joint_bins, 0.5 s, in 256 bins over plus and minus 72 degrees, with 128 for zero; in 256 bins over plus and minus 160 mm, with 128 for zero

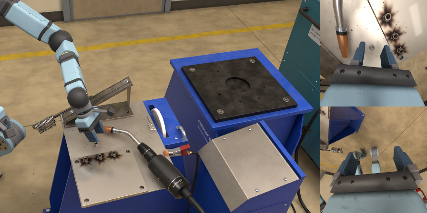R joints 75 40 -65 99 -100 106 -124, 609 -233 301, 0 0 -100, 0 -100 0, 94. L joints 53 19 -62 77 34 -79 54, 729 128 65, 40 3 -91, 9 -100 0, 42. Torso joints 230. Camera 1329 -781 1175, -27 70 -66, 90 43 9

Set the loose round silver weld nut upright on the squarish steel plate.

128 128 128 128 128 128 128 255 125 126 127 122 125 134 127 114 128
